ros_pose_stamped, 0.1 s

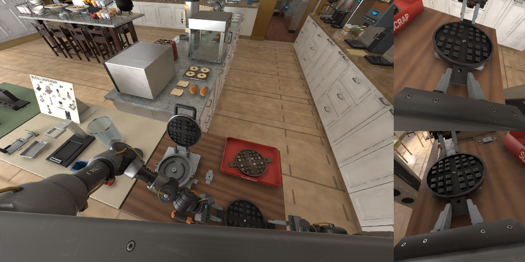R 173 -334 873, 14 78 -61, 98 -17 0, 36. L 214 -98 872, -14 -78 -61, -98 17 0, 36. Base. Camera 126 4 1612, 62 4 -78, 6 -100 0
right_pose: {position: {x: 0.1728, y: -0.3340, z: 0.8726}, orientation: {x: -0.688, y: -0.578, z: -0.336, w: 0.282}}
right_gripper: {position: 0.0359}
left_pose: {position: {x: 0.2140, y: -0.0976, z: 0.8724}, orientation: {x: 0.577, y: -0.689, z: 0.283, w: 0.336}}
left_gripper: {position: 0.0359}
base: {forward: 0.0000, left: 0.0000, turn_left: 0.000}

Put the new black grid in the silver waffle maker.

right_pose: {position: {x: 0.1735, y: -0.3335, z: 0.8800}, orientation: {x: -0.689, y: -0.577, z: -0.337, w: 0.281}}
right_gripper: {position: 0.0259}
left_pose: {position: {x: 0.2140, y: -0.0966, z: 0.8797}, orientation: {x: 0.576, y: -0.690, z: 0.283, w: 0.336}}
left_gripper: {position: 0.0000}
